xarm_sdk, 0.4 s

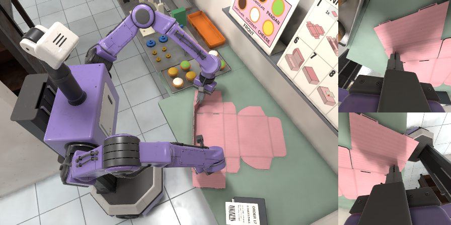R 483 -172 35, -15 23 -96, -89 -45 3, 3. L 508 153 36, -21 -22 -95, 83 -56 -5, 3. Base. Camera 424 -507 1018, -6 52 -85, 100 -2 -8
right.set_servo_cartesian([482.6, -172.3, 35.3, 178.0, 15.8, -63.5])
right.set_gripper_position(26)
left.set_servo_cartesian([508.2, 152.6, 35.5, -176.9, 17.7, 56.8])
left.set_gripper_position(27)
base.move(0.0, 0.0, 0.0)

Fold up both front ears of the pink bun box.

right.set_servo_cartesian([509.3, -147.5, 38.9, 182.8, -5.7, -26.5])
right.set_gripper_position(4)
left.set_servo_cartesian([528.6, 130.9, 37.6, -183.9, -5.0, 24.0])
left.set_gripper_position(2)
base.move(0.1, 0.0, 0.0)
